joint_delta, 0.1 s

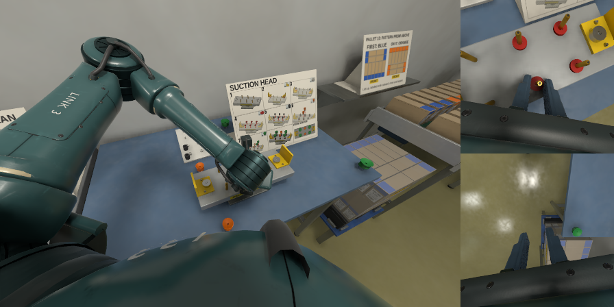R joints 120 73 -92 100 -76 115 -110, 391 -401 1162, 0 0 -100, 64 77 0, 29. L joints 102 16 -116 126 -122 78 120, 388 36 935, 50 2 -86, 5 -100 1, 21. Torso joints 410. Base. Head 15 46. Camera 107 21 1339, 67 18 -72, 26 -97 0

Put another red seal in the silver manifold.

R500499500499500500500500 L500497499496504502497511
